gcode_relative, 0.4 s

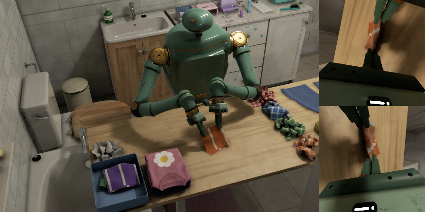R 534 -125 79, 46 32 -83, 83 18 53, 4. L 512 -38 86, 56 -15 -81, -83 -18 -53, 4. Base. Camera 1690 -587 1243, -77 16 -62, 26 96 -7

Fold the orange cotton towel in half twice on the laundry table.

T1 G91 G1 X-16.1 Y-2.3 Z-6.0 A0.0 B-0.7 C-0.4 S4.3
T2 G91 G1 X-16.0 Y-3.1 Z-6.3 A0.4 B-0.4 C0.0 S4.1
